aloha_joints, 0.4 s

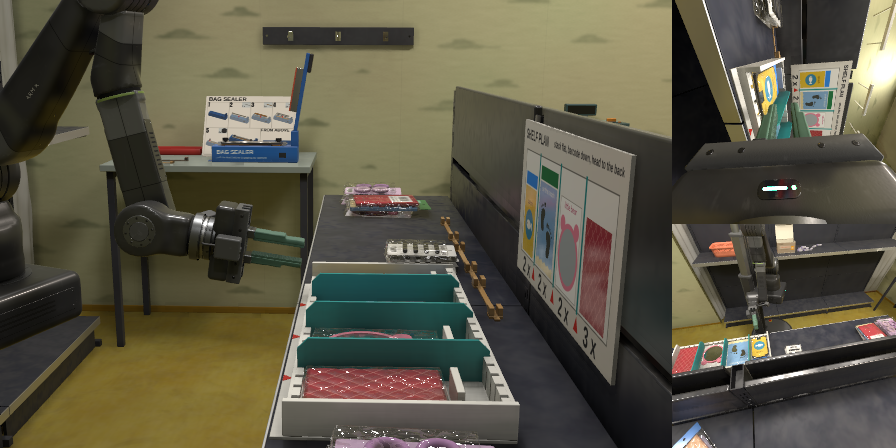R joints 85 52 113 -20 -67 95, 122 -582 67, 40 -90 -16, 6 -14 99, 19. Torso joints 479. Base. Camera -819 -1061 342, 89 39 -22, 40 -92 0
[1.476, 0.911, 1.970, -0.343, -1.169, 1.657, 0.18, 0.479, 0.000, 0.000, 0.000]

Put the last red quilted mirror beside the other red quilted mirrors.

[1.224, 0.846, 1.987, -0.090, -1.083, 1.596, 0.20, 0.479, 0.000, 0.000, 0.000]
